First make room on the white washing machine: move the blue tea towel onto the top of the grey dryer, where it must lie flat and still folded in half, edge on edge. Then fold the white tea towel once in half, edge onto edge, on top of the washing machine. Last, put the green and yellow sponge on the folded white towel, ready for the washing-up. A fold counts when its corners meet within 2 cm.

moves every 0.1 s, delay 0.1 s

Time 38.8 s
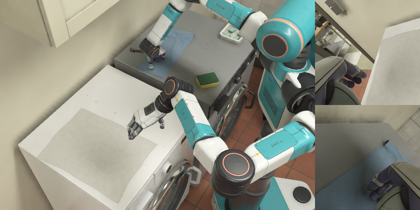C549 R493790575500600500529500596045t515516622i521576623m504575622r487576619l473578607e538680562 L487738432500600500598500519093t515510622i521397619m504395623r487394619l472398598e545689360

R507468522497502501500t500502500
R511474535495504502500t500503500
R514485545494505502500
R515493550494506502500
R515495551494506503500
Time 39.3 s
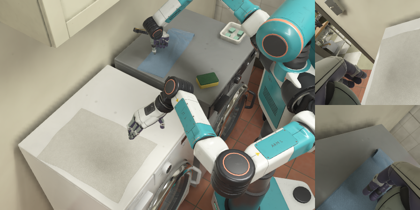C549 R498779595496599491536510593042t515519622i521576623m504576623r487576619l473578607e556679576 L488738432500600500598500519093t515510622i521397619m504395623r487394619l472398598e545689360

R515495550494505503500
R516495550494505503500
R516495550494506502500e522517511
R516497550494506502500e514514506
R517499546495504502500
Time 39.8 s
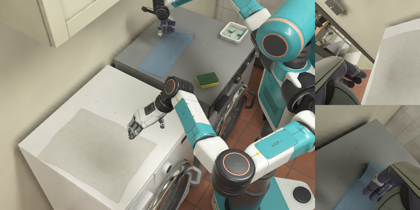C549 R506777619490597480544522587042t515519622i521576623m504576623r487576619l473578607e569687584 L488737432500600500598500519093t515510622i521397619m504395623r487394619l472398598e545689360

R518503540
R515505531
R511505522
R507503513
R503500506
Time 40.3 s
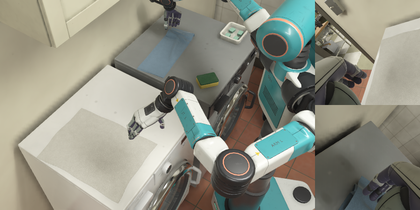C549 R514779637488597477546526585042t515519622i521576623m504576623r487576619l473578607e571692585 L487738432500600500598500519093t515510622i521397619m504395623r487394619l472398598e545689360

hold
hold
hold
R503502495503500499500e504499501 Le499500500
R505505489507500497500e506497502 Le499500500
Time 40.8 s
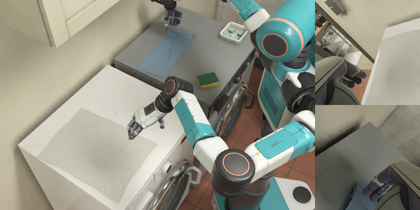C549 R514779637489597478546525585042t515519622i521576623m504576623r487576619l473578607e571692585 L487738432500600500598500519093t515510622i521397619m504395623r487394619l472398598e545689360

R507508483510500495500e500489500 Le499500500
R509510480511500494500e495486497
R509511481511500494500e493491497
R508514484510500495500e493501498
R506518489507500497500
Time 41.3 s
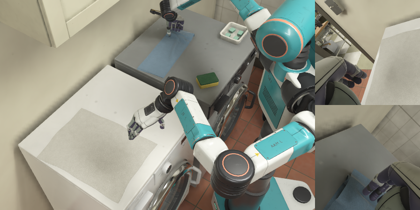C549 R518785628499600498547502588042t515519622i521576623m504576623r487576619l473578607e570688584 L487737432500600500598500519093t515510622i521397619m504395623r487394619l472398598e545689360

R504521494
R502517499
R501511500
R500505499
R500502500
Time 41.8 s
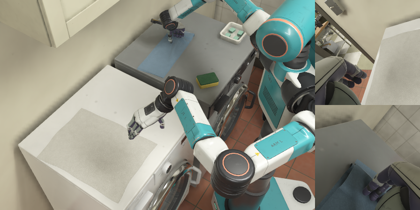C549 R520793627500600501547499588042t515519622i521576623m504576623r487576619l473578607e567692583 L488738432500600500598500519093t515510622i521397619m504395623r487394619l472398598e545689360

hold
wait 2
R501501500
R501502500t501500500
R500503500
hold
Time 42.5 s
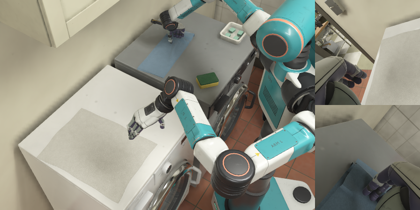C549 R519793627500600501547500588042t515519622i521576623m504576623r487576619l473578607e566692583 L488738432500600500598500519093t515510622i521397619m504395623r487394619l472398598e545689360

hold
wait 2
Rt501503500i500494500m500496500r500497500l500497501
R501502500t501505500i500493500m500495500r500495500l500495501
Ri500492500m500495500r500495500
Ri500492500m500495500r500495500l500495500
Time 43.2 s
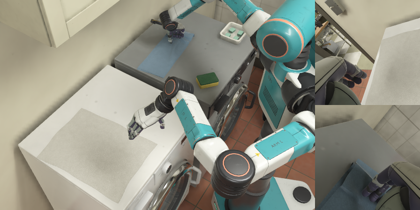C549 R519793627499600500547500588035t514521622i521571623m504573623r487573619l473575608e566692583 L488738432500600500598500519093t515510622i521397619m504395623r487394619l472398598e545689360

Rt500504500i500492499m500495500r500495500l500496500
Rt500504500i500493499m500495500r500495500l500496500
R502503500t500504500i500494499m500495500r500495500l500494500
Rt501504500i500497499m500496500r500495500l500494500
Rt501505500m500496500r500495500l500495500
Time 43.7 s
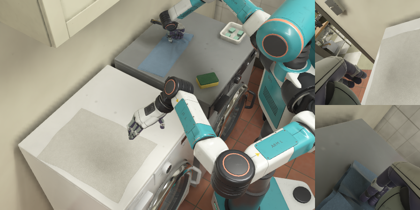C549 R519793626499600500547500588023t515525622i521560622m504565623r487565619l473568608e566692583 L488738432500600500598500519093t515510622i521397619m504395623r487394619l472398598e545689360

R502502501i500499500m500496500r500495500l500495500
Rt500505500i500501500m500496500r500495500l500496500
Rt500505500m500496500r500495500l500495500
Rt500505500i500499500m500496500r500495500l500495500
Rt500505500i500496499m500496500r500495500l500495500
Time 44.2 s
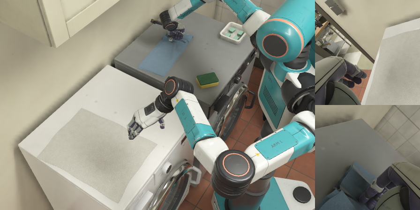C549 R519793626499600500547500588016t515530622i521560622m504560623r487559619l472561608e567692583 L488738432500600500598500519093t515510622i521397619m504395623r487394619l472398598e545689360

Rt500506500i500495499m500496500r500495500l500494499
R501503500t500506500m500496500r500495500l500495499
Rt500506500i500497499m500496500r500495500l500495499
Rt501506500i500496499m500495500r500495500l500496499
R502503501t501506500m500495500
